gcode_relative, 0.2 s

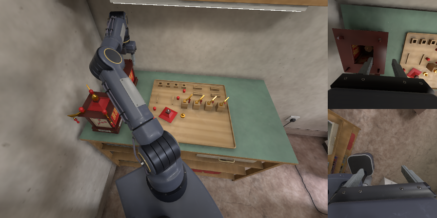R 342 -462 348, 0 0 -100, 0 -100 0, 110. L 147 775 209, -2 -4 -100, 81 -59 1, 56. Base. Head 62 55. Camera 5 66 722, 27 51 -82, 88 -47 0

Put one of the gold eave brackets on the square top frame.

T1 G91 G1 X-0.4 Y-0.2 Z0.1
T2 G91 G1 X18.2 Y-32.3 Z7.6 A3.6 B-2.7 C-4.2 S56.2
